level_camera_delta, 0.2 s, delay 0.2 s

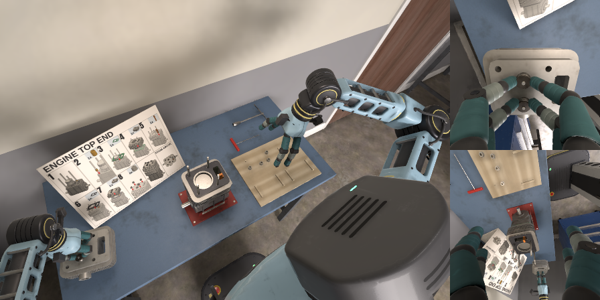R 181 579 396, -30 95 -8, 25 0 -97, 112, tips 19 -66 131, 19 66 131, -19 66 131, -19 -66 131. L -393 778 129, 0 100 0, 96 0 28, 15, tips 18 13 130, 19 -18 131, -19 -16 130, -19 12 130. Base. Camera 923, 5 84 54, 100 -6 0

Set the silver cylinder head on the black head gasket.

R500501500500500500500t500500500i500500500m500499500r500500500 L564418541500493500485t500469480i500544469m500543468r500459467 B500500500
